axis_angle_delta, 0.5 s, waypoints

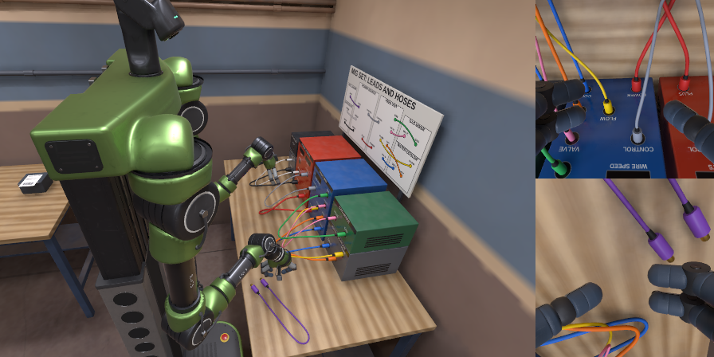R 379 32 101, 3 19 -98, -99 16 0, 33, tips 0 -25 130, 12 25 130, -12 25 131. L 462 432 282, 34 -6 -94, 17 99 0, 60, tips 0 39 138, 12 -38 139, -12 -38 139. Base. Camera 143 -664 1061, 20 80 -56, 98 -22 4

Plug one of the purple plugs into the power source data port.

right position: -2.8 1.9 -4.4; rotation: -0.07 0.00 1.00 24.1; gripper: 3.1; thumb: 0.0 0.3 -0.1; index: 0.0 -0.1 0.0; middle: 0.0 -0.2 0.0
left position: 0.0 0.0 0.0; gripper: 6.0; thumb: 0.0 0.0 -0.1; index: 0.0 0.0 -0.1; middle: 0.0 0.0 -0.1
base: 0.0 0.0 0.0
